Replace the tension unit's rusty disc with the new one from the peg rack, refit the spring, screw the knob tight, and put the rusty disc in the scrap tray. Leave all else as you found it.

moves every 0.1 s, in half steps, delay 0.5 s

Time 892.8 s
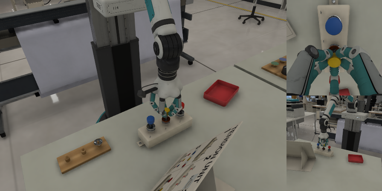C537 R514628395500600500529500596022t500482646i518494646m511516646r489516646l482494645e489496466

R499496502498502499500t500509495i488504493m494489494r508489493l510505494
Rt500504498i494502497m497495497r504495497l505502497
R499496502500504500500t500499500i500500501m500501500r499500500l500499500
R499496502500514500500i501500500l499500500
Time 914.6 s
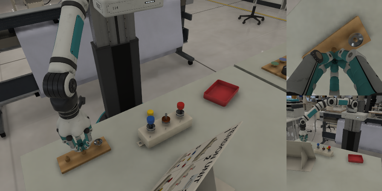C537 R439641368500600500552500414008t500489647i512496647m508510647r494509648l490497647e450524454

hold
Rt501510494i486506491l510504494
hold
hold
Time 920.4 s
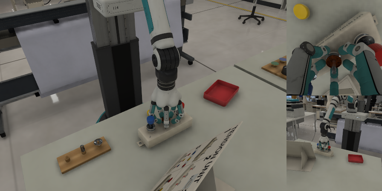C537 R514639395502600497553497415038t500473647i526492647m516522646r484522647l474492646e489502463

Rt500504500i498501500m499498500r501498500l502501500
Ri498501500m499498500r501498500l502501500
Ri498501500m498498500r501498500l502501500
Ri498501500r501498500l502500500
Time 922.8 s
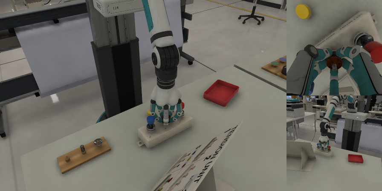C537 R514637395502600497553497415024t500480647i519494646m512516647r488516646l481494646e489501464

R499472502500494500500
R497472501500488500500
R486466496502486501500
R472462490502484501500
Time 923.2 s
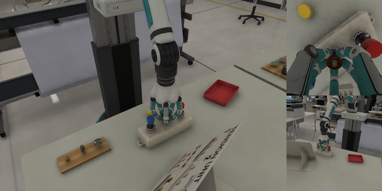C537 R514634395502600497553496415024t500480647i519494646m512516647r488516647l481494646e489499464

R449466481500484500500
R429472472500484500500
R413478465501484503500
R405482462501486503500
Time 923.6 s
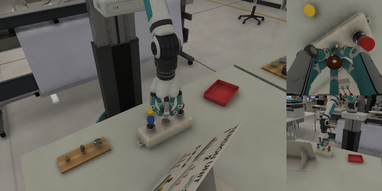C537 R513628395502600497558497419024t500480647i519494646m512516647r488516647l481494646e488495466

R400488460500486500500
R395494460500484500500
R395498460499484502500
R397502461499484502500
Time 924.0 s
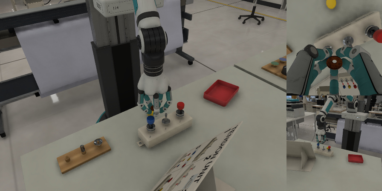C537 R501621390502600498567497426024t500480647i519494646m512516647r488516647l481494646e482491466

R399506462501484503500
R402510461501486503500
R402516461500486500500
R402520461500484500500
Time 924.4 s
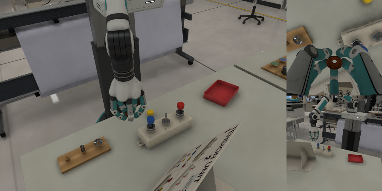C537 R479619381501600499576498435024t500480647i519494646m512516647r488516647l481494646e471493463

R403526463499484502500
R408534466499486502500
R423540472499488502500
R438544476499488502500
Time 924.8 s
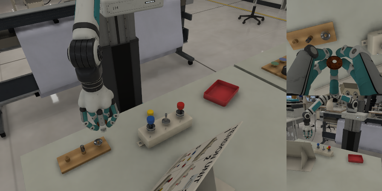C537 R457621373501600500583499444024t500480647i519494646m512516647r488516647l481494646e460501459

R455542483499488502500
R474534494498492499500
R488526497498494499500
R493524497499496502500
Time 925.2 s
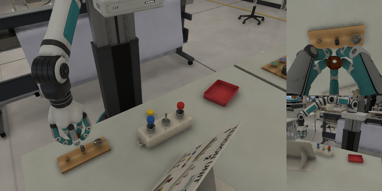C537 R436628364501600500589500454024t500480647i519494646m512516647r488516647l481494646e450518455

R494524500499496502500e502590516
R498514506e501544509
R500504506e500502500
hold
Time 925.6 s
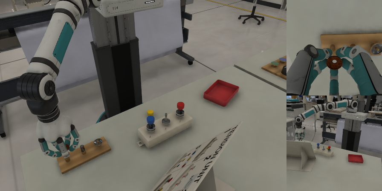C537 R427637361501600500592499460024t500480647i519494646m512516647r488516647l481494646e445538455

hold
hold
hold
hold
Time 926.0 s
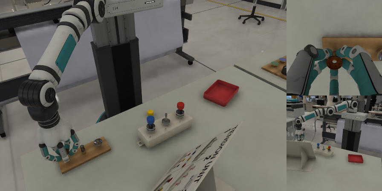C537 R426641361500600500593500463024t500480647i519494646m512516647r488516647l481494646e445553458

hold
R502498505
hold
R502500505
R501502507
R502502505
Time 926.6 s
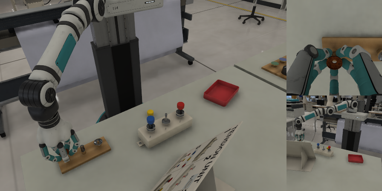C537 R426642361500600500593500463024t500480647i519494646m512516647r488516647l481494646e445552457

R500500504
R500502504e500522504
R500500504e501530507
R502504505e501530507
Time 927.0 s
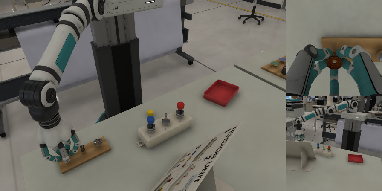C537 R426642361500600500593500463024t500480647i519494646m512516647r488516647l481494646e445551457

R500502504e502520505
R500502504e499500502
R500500504e500474496
R501500507e500478496
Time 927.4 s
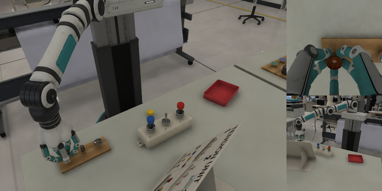C537 R426643361500600500593500463024t500480647i519494646m512516647r488516647l481494646e445551457

R501500507
R500502504e500514504
Re500520504
R500500504
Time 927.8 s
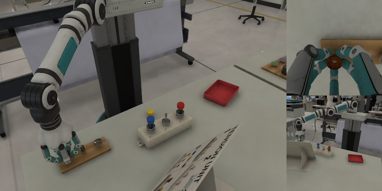C537 R426645361500600500593500463024t500480647i519494646m512516647r488516647l481494646e445555458

R500500504e498484499
R502502505e499478497
Re500488500
Re504498502
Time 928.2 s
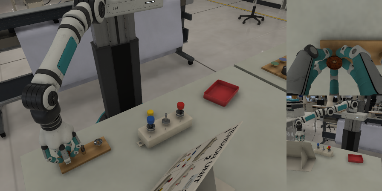C537 R426645362500600500593500463024t500480647i519494646m512516647r488516647l481494646e445554458

R500496504e500500504
Re503500503
Re503500503
Re501502503
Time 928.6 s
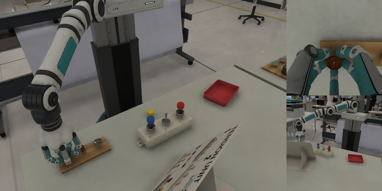C537 R426646362500600500593500463024t500480647i519494646m512516647r488516647l481494646e445552457

Re504500502
Re504500502
Re501500503
Rt500498500i503500500m501502500r499502500l498499500
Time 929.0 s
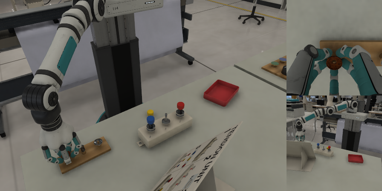C537 R426646362500600500593500463024t500480647i519494646m512516647r488516647l481494646e445552457

Rt500495500i506498500m503504500r497505500l495498500
R500492504t500494500i507498500m504505500r496506500l494498500
R500482504498506499500t500495500
R504468506498514499500
R517458511500524500500
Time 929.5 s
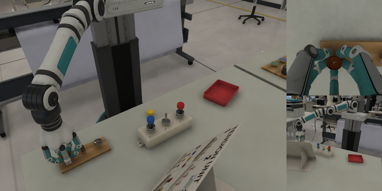C537 R426646362500600500593500463024t500480647i519494646m512517647r488516647l481494646e445552457

R534460523500530500500
R554466536499534502500
R570476545500534500500
R573490548502534501500
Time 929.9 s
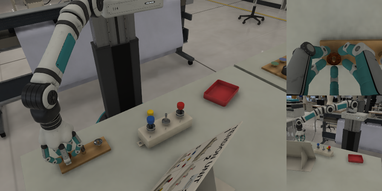C537 R426644362500600500591500460037t500473647i525492646m516521647r484522646l475492646e445547456

R567502548502534501500
R557514539501534498500
R544524529501532498500
R526534520500524500500
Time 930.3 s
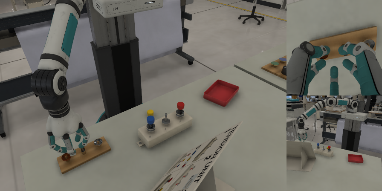C537 R435637367500600499580500440038t500473647i526492646m516522647r484522647l474492646e448525455

R511534509500516500500
R503526503
R499514502
R499508502
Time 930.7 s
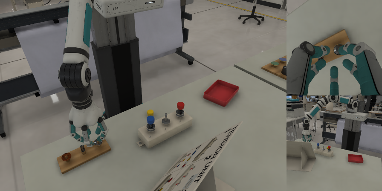C537 R449638376500600500561500421038t500473647i526492646m516522647r484522647l474492646e454512456

hold
R499500502
R499500502
hold
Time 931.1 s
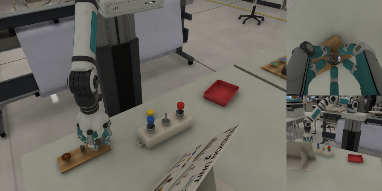C537 R451645377500600500553500415038t500473647i526492646m516522647r484522647l474492646e456516455

hold
hold
hold
hold
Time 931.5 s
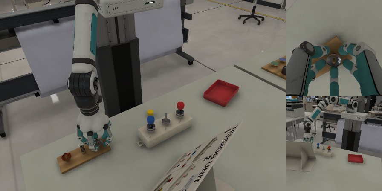C537 R451646377500600500553500415038t500473647i526492646m516522647r484522647l474492646e456517455

hold
R501496503
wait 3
R500502500
R499506497
hold
hold
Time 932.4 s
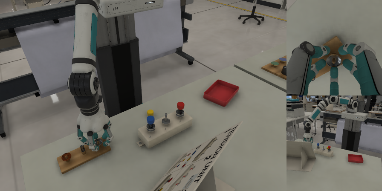C537 R451646377500600500553500415038t500473647i526492646m516522647r484522647l474492646e456517455

hold
Rt500503501i498501500m498498500r501498500l502501500
hold
Rt500504500i498501500l502501500
Rt500505499i498501500m499498500r502498500l502501500
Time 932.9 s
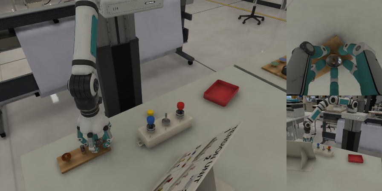C537 R451647376500600500553500415038t500473647i526492646m516522647r484522647l474492646e456519455

Ri498501500m499498500l502500500
Ri498500500m499498500r502498500l502500500
Rt500502500i498500500m498498500r501498500l502500500
Rt500502499i498500500r501498500l502501500
Rt500501500i498501500m499498500r502498500l502501500
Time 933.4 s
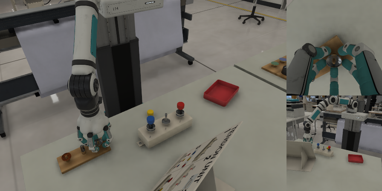C537 R451647376500600500553500415034t500476648i524492646m514520647r485521647l476493646e456519455

Ri498501500l502501500
Rt500499500i498501500r502498499
Rm498499499r502497499
R501496503
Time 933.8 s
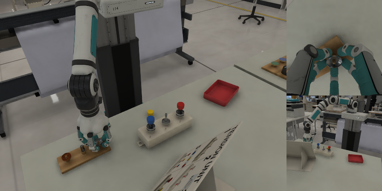C537 R451647376500600500553500415028t500479647i522493646m513518647r486519647l478493647e456519455

R501486503m497498498r502497499
R499476502m498499499r501498499
R499472502m501500500r499500500
R501504503r499501500
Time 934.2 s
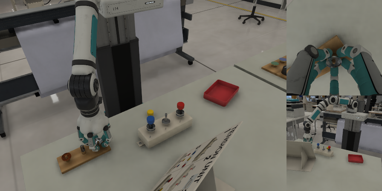C537 R451647376500600500553500415026t500480647i520494646m513517647r487518647l480494647e456519455

hold
hold
hold
hold
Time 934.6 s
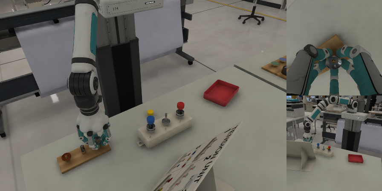C537 R451645376500600500553500415023t500479646i519494646m511516646r489515646l481494647e456517455

hold
R499486502
R499474502
R501464503
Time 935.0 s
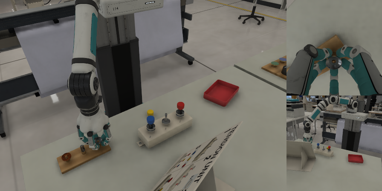C537 R452646376500600500553500415024t500479646i519494646m512516646r488516646l481494647e456517455

R507456505498500499500
R520442509
R536434513
R559432520
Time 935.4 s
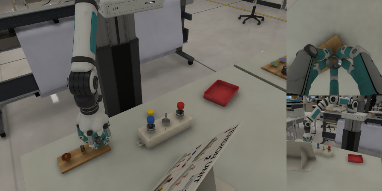C537 R451644376500600500553500415024t500479646i519494646m512516646r488516646l481494647e456517455

R577438528
R591448532498500499500
R597462532
R601472534
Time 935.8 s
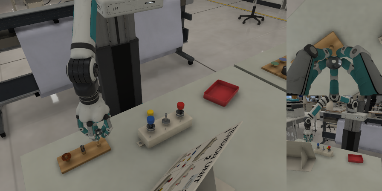C537 R454634377500600499554499416024t500479646i519494646m512516646r488516646l481494647e457508457

R601482534501500498500
R603490534
R603498534
R596508534499500497500
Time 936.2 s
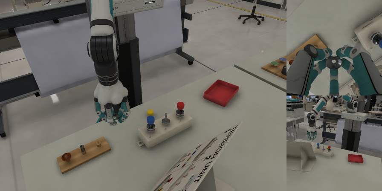C537 R472622383500600497553498415024t500479646i519494646m512516646r488516646l481494647e465495462

R587518530
R566530523
R544538514
R520534509
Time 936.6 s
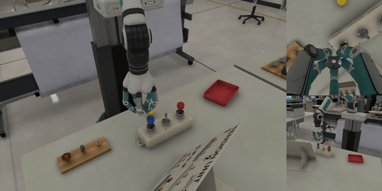C537 R495619390500600498553498415024t500479646i519494646m512516646r488516646l481494647e476489466

R503524503
R497512501
R497506501
hold
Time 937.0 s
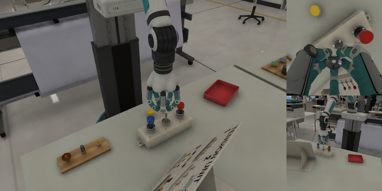C537 R512624395501600497553497415024t500479646i519494646m512516646r488516646l481494647e486491468

R497502501
R497500501
hold
hold
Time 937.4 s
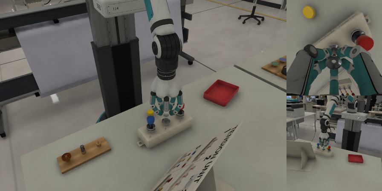C537 R514629395501600497553497415024t500479646i519494646m512516646r488516646l481494647e488495466

hold
hold
R497498501
hold
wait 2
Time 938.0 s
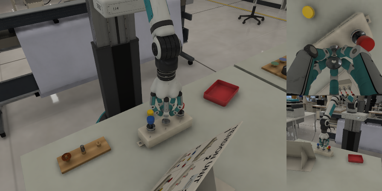C537 R514629395501600497553497415024t500479646i519494646m512516646r488516646l481494647e488495466

R498500499
R498502499
R500502500
R500502500
R499502502
R497502501
R497504501
hold
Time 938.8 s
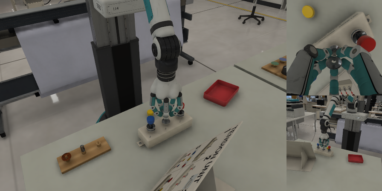C537 R514630395501600497553497415024t500479646i519494646m512516646r488516646l481494647e488496466

R499502502
R499504502
R499508502
R497508501
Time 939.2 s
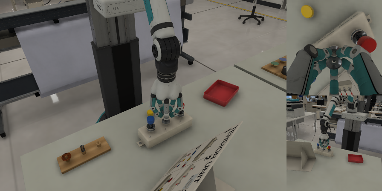C537 R514631395501600497553497415024t500479646i519494646m512516646r488516646l481494647e489496466

R497508501
R497508501
R498510504
R498510504
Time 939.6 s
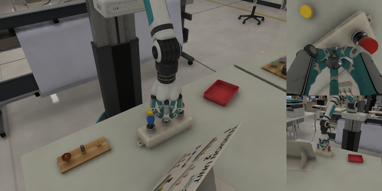C537 R514632395501600497553497415024t500479646i519494646m512516646r488516646l481494647e489497465

R497510501
R498510499
R497510501
R497506501
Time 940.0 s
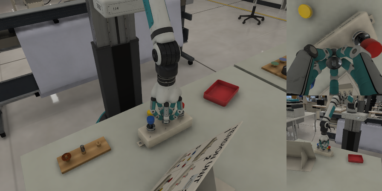C537 R514635395501600497553497415024t500479646i519494646m512516646r488516646l481494647e489499465

hold
hold
R500498500
hold
